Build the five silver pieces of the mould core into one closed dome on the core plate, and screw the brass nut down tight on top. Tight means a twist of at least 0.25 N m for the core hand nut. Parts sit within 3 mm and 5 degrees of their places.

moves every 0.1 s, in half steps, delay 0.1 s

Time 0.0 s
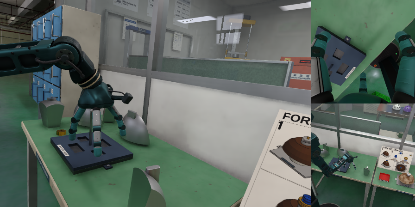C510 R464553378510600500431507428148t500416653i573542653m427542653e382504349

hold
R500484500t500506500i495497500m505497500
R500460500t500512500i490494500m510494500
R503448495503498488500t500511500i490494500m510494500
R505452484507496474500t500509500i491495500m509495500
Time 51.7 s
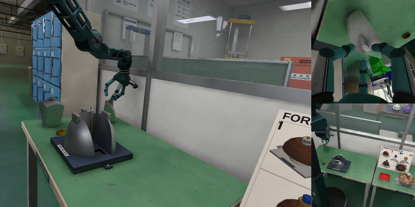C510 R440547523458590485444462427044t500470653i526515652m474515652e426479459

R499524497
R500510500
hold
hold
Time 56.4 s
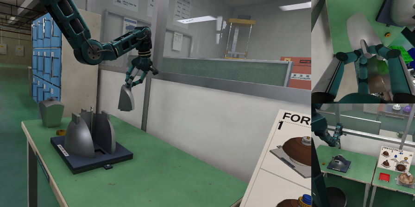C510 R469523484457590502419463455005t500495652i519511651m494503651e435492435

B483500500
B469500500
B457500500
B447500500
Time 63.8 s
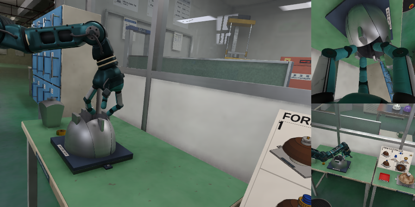C510 R457538411484592536407473526042t500472652i532519652m480512652e385489387

R446468551503510448500i498499500
R435470561504510442500i497498500
R422476572508510440500i496498500
R414478581512508442500i496498500
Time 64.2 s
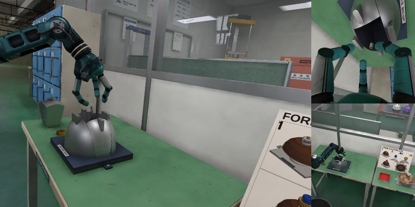C510 R447531421520591537406507533049t500470652i533519652m474515652e359503388

R408486587514502450500i496498500
R406494591514498462500i496498500
R404504589514494476500i496498500
R403510588512492488500
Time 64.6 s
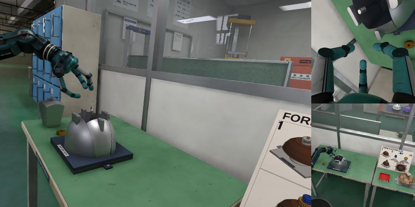C510 R429527439551575542415537538046t500470652i529517652m474515652e334508382

R404516587505490503500
R406522583498490515500
R405526581487492525500
R406530579476492532500
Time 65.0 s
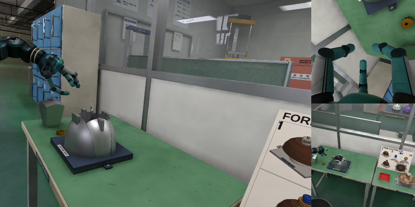C510 R409530456550572548414536535044t500470652i526515652m474515652e332508380

R410532576465492539500
R417530569458494543500
R432522555460496539500
R451514538467496532500
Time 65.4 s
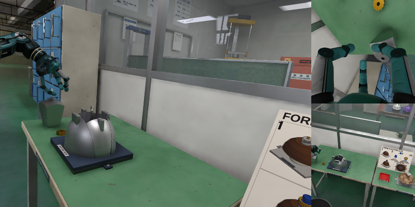C510 R390536471528590532406521525044t500470652i526515652m474515652e337506397

R474506520480498518500
hold
R498500499
hold
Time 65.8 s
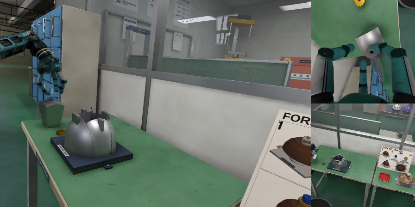C510 R383538476515597517403511522044t500470652i526515652m474515652e340502409

R499500502499498502500t500497500i503502500m497502500
R490504508493498508500t500496500m496502500
R482508515485498514500i503502500
R477512519478498517500
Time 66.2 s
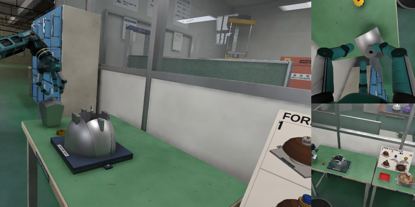C510 R382539476512598515403509521049t500467652i528516652m472516652e340502410

R476518521477498519500
R482524515485500514500
R491528507493500508500
R497530501
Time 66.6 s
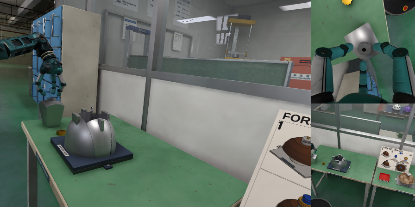C510 R377543480501600501402500519052t500466652i530517652m470517652e343497419

R499526497
R501516498500500500500
hold
hold
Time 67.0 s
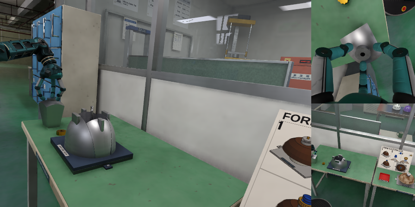C510 R377548479499600500402499519052t500466652i530517652m470517652e343497419

R500500500
Rt500502500i498499500m502499500
R498502499t500507500i493496500m507496500
R497504501498500499500t500511500i490494500m510494500
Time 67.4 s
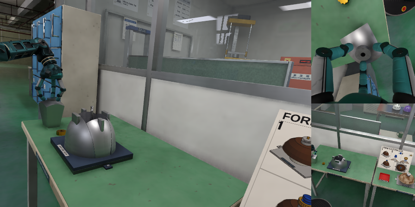C510 R377548480499600500402499519050t500467652i529517652m471517652e343497419

R499504502t500511500i490494500m511494500
Rt500503499i496497498m505497498
Rt500514493i482490490m519489489
Rt500526485i468482477m533481476
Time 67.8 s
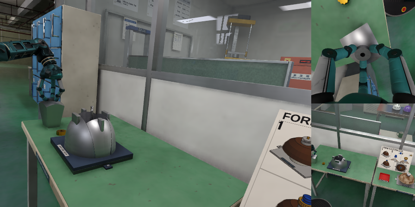C510 R377548480500600499402500519034t500474652i521512652m478513653e343497420

Rt500532481i463479471m539478469
Rt500529483i467481475m536479473
Rt500523488i474485483m529483481
Rt500522489i476486485m528484482
R500488500
R501470498m528483482
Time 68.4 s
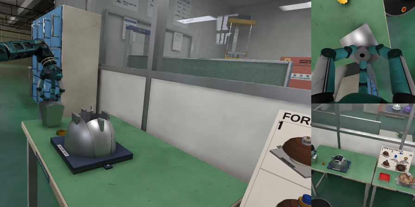C510 R377549480500600499402500519031t500475651i519511651m479512652e342497420

R513448489t500524488i474485483m530482480
R534430474500502500500t500527485i470483479m533480476
R556422457500504500500t500530483i467481476m536478472
R574418442500504500500t500531482i466480474m538477470
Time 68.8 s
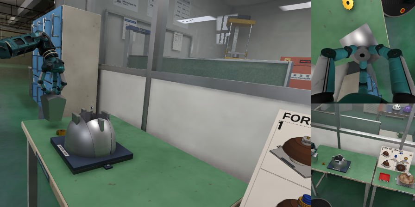C510 R381538476500600500402500520031t500475651i519511651m479512652e344497419

R582420433500504500500m537477470
R586420430500504500500m537477470
R585420432500504500500
R585422432501504498500
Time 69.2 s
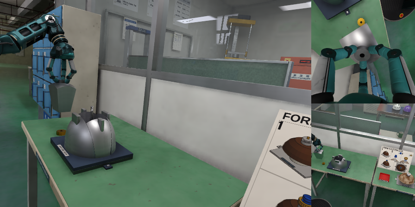C510 R399522463499600500403499523030t500475651i519511650m479512652e352496417

R587426429501504498500m537477470
R589432425501504498500m537477470
R591436422501504498500i467480475m537477470
R590442421499506497500m537477470
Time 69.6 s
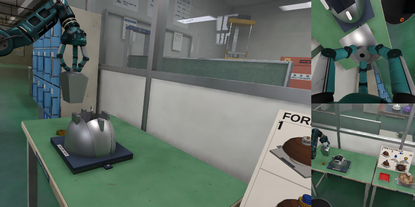C510 R417507448500600501403499526030t500475651i519511650m479512652e364493415

R588450415498506499500m537476470
R586460414498506499500m537476470
R578472421498506499500m537476470
R564488436498506499500m537476470
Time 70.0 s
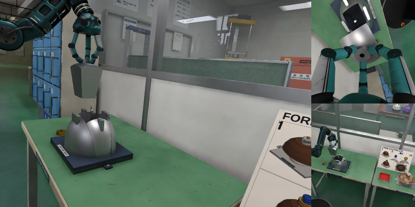C510 R436498431500600501405500530030t500475651i518511650m479512652e377487411

R546504455i467480475m537476470
R524520475i467480475m537476470
R508522491m537476470
Rm537476470
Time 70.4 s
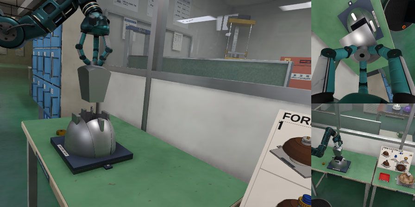C510 R444501422500600500405500532030t500475651i518511650m479512652e383486406

R497500501i467480476m537476470
Ri468480476m537475470
Ri468480476m537475470
R498498499t500531481i468480475m537475469
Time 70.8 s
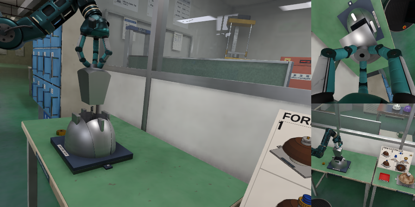C510 R444502422500600500405500532030t500475651i518511651m479512652e382487405

R499502497501502498500i468480475m537475469
R499504497i468480476m537475470
R499504497501502498500i468480476m537475470
R498504496500502500500i468480476m537475470
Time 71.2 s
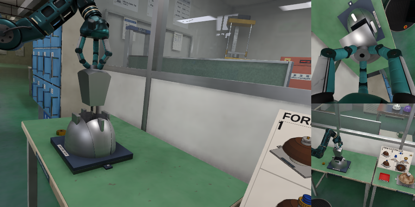C510 R444503422501600500405501532030t500475651i518511651m479512652e381487404

R498506496i468480476m537475470
R498506499i468480476m537475470
R500506500i468480476m537475469
R500506500i468480476m537474469
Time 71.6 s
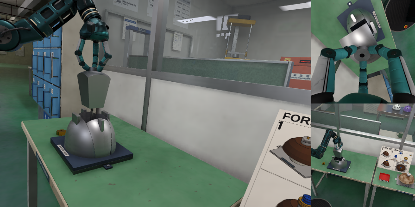C510 R444505421501600500406501533030t500475651i518511650m479512652e380488404

R498496499i468480476m536474469
Ri468480476m536474469
R502496501i468480476m537474469
Ri468481476m537474469
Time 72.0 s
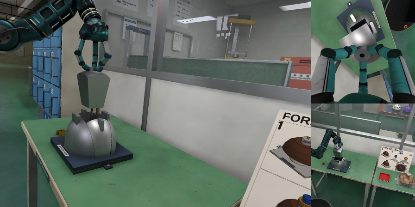C510 R444505421501600500406501533030t500475651i518511650m479512652e380488404

Ri468481477m537474469
Ri468481477m537474469
Ri468481477m537474469
Rt499532481i468481477m537474469
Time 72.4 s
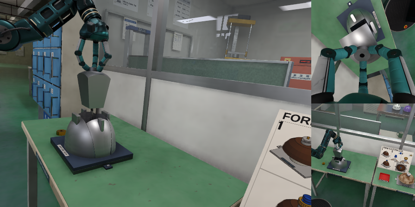C510 R444505421501600500406501533030t500475651i518511651m479512652e380488404

R500496500502500501500i469481477m537474469
R500498500i469481477m537474468
R498502499i469481477m537474468
R498504499i469481477m537474468
R498506499i469481477m537474468
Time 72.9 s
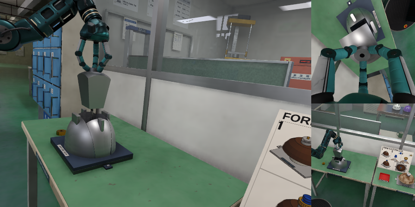C510 R444506421500600501406500533030t500476651i518511651m479512652e380488404

Ri469481477m537474468
R497500501i469481477m537474468
Ri469481478m537474468
Rt499531481i469481478m537473468
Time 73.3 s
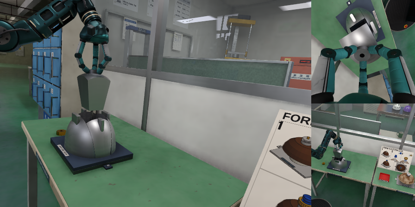C510 R444507421500600501406500533030t500476651i518511651m479512652e380489403

Ri469481478m537473468
Rt499532481i469481478m537473468
Rt499532481i469481478m537473468
R498494499t499532481i469481478m537473468
Rt499531481i469481478m537473468
Rt499531481i470481478m537473468
Rt499532481i470481479m537473468
Rt499532481i470481479m537473468
R500504500t499532481i470481479m537473468
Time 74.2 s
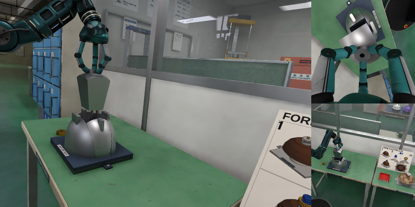C510 R444507422500600501406500533030t500476651i519511651m479512652e380489403

R501528498499498502500t499531481i470481478m537473467
R501554498m537473467
R501574498t499532481i470481479m537473467
R500580500t499532481i470481479m537473467
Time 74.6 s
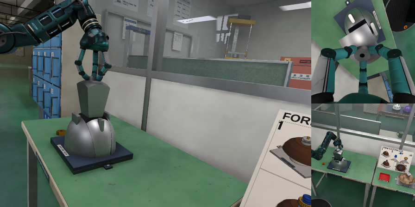C510 R444515421499600500405499532030t500476651i519511651m479512652e378490402

R498584499t499531481i470482479m537473467
R500580500i470482479m537473467
R500572500t499532481i470482479m537473467
R500554500t499532481i470482479m537473467
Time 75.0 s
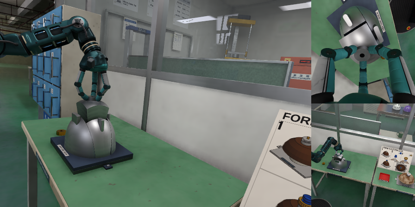C510 R444533421499600500405499532030t500476651i519511651m479512652e372495399

R500528500t499531481i470482479m537473467
Rt499531481i470482479m536473468
Rt499532481i471482480m536473468
Rt499532481i471482480m537472467
Rt499531481i471482480m537472467
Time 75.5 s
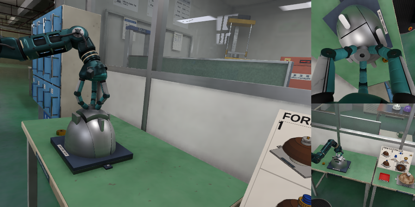C510 R444539421499600500405499532030t500476651i519511651m479512652e370496399

Rt499531482i471482480m536472468
Ri471482480m536472468
R502494501t499532481i471482480m536472467
Rt499532481i471482480m537472467
Rt499532481i471482480m536472467
Rt499531481i471482480m536472467
Rt499531481i471482480m536472467
R500498500t499532481i471482480m536472467
R499504502499500497500t499532481i471482481m536472467
R497510501498502496500t499531482i471482481m536472468
R497514501t499531482i471482481m536472467
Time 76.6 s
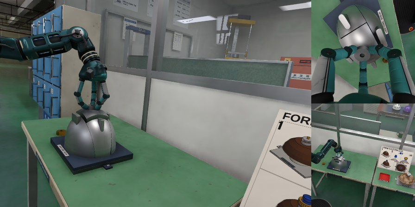C510 R444540422500600500405500532030t500476651i519511651m479512652e370496399

R500514500t499532481i472482481m536472467
R500512500t499532481i472482481m536472467
R498506499t499532481i472482481m536472467
Rt499531481i472482481m536472468
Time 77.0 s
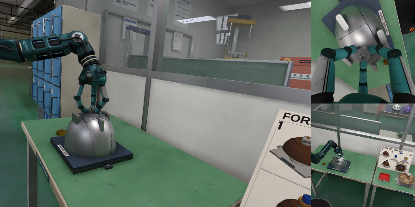C510 R444543422500600499406501533030t500476651i519511651m479512651e369497399

R500500500t499531481i472482481m536472468
R500500500t499531481i472483481m536472467
Rt499532481i472483481m535472468
R500502500t499523488i480487488m528480480
Rt500507497i494496497m509493496
R498500499t500499500i501500500m500500501
Rt500499500m499500500
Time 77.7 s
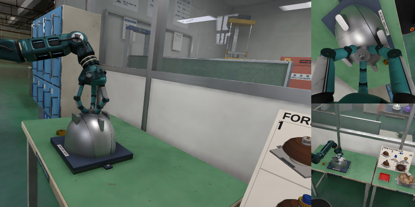C510 R444543422501600499406501533031t500475651i519511651m478512652e369497399

R500494500t500499500i501501500m499501500
R500480500t500499499i502501500m499501499
R497464501502498497500t500495500i507504500m496502499
R492462505505498487500t500494501i507504501m495503500
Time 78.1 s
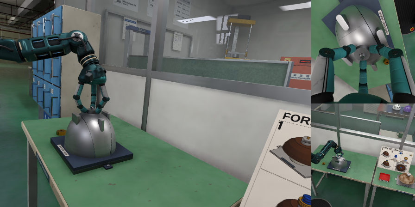C510 R444541421501600499406501533037t500472651i521512651m476514652e369497399

R485470510513498475500t500496501
R475480518519498460500t500499501i503502501
R467490524526496448500
R458494531530494443500
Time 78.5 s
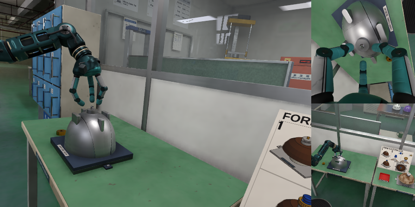C510 R442535424518598508407514532049t500467652i528516652m471516652e360501395

R451496536531492441500
R437500546531488444500
R423510559528482456500
R413534567517478480500
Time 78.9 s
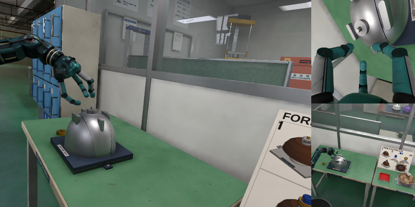C510 R433533432553580528417544534049t500467652i528516652m471517652e336508383

R413560567500480504500
R423580561482484526500
R434590556470488543500
R446590547462490552500
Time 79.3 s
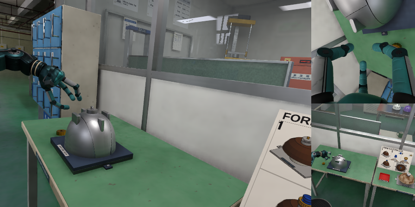C510 R416544445550578537414544524049t500467652i528516652m471517652e329508377

R457580537459492552500
R467566527463494546500
R476552521472496535500
R487528511483496520500
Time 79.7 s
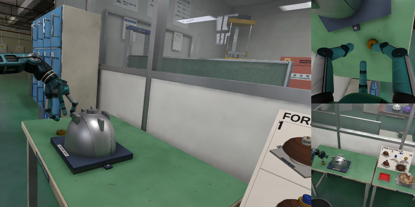C510 R405561453518597515402517510049t500467652i528516652m471517652e340506392

R495508501
hold
hold
R497520505495500509500t500496500i503502500m497502500
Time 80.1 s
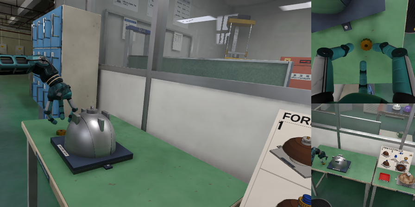C510 R403565454509599507401509508049t500467652i528516652m471517652e343505396

R492542509488500516500
R493550508487500513500m498501500
R496546502493500508500
R500540500
